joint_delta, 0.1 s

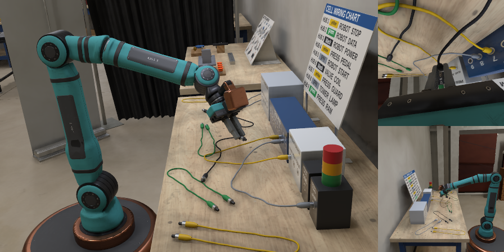R joints 4 -9 118 -45 45 69, 653 -151 91, 47 -53 -71, 74 67 -1, 13. Base. Camera 674 -1350 608, -14 92 -37, 99 12 -8

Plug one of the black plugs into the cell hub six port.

R504489511560422375487 B500500500
